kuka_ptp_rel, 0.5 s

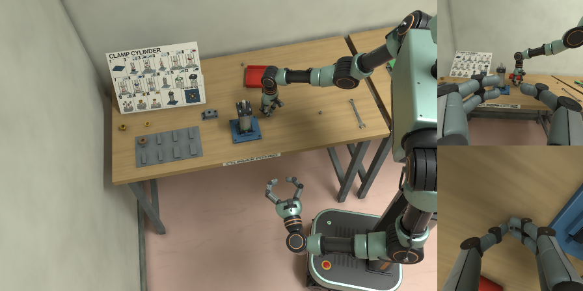R joints 25 13 48 12 -74 -61, 521 -361 871, 0 0 -100, 62 79 0, 2, tips 0 -11 145, 12 8 147, -12 8 146. L joints -11 11 84 114 -73 -20, 422 94 1081, 37 -92 11, -93 -37 0, 29, tips 0 24 129, 12 -23 131, -12 -23 131. Torso joints 943. Base. Camera 395 754 2317, 19 -52 -84, -97 -21 -9

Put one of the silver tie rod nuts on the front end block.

R: PTP_REL {A1 -1.93, A2 0.66, A3 6.89, A4 0.54, A5 -4.90, A6 1.06}
R: GRIP(0.0)
L: GRIP(29.0)
